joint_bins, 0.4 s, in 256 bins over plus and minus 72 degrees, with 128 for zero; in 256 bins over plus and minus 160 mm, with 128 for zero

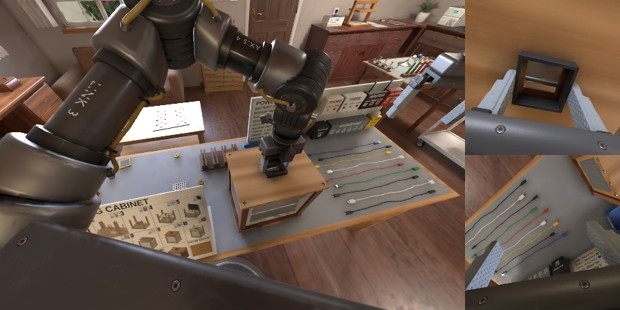R joints 142 33 -131 89 -84 41 132, 521 -361 1232, 0 0 -100, 0 100 0, 110. L joints 116 -9 -108 97 -65 23 42, 441 -57 1047, 0 0 -100, 44 -90 0, 65. Torso joints 763. Base. Head 12 50. Camera 126 15 1454, 63 13 -77, 21 -98 0

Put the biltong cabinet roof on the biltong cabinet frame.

128 128 128 128 128 128 128 255 126 128 127 128 128 126 128 123 128 128 128 128 128 128
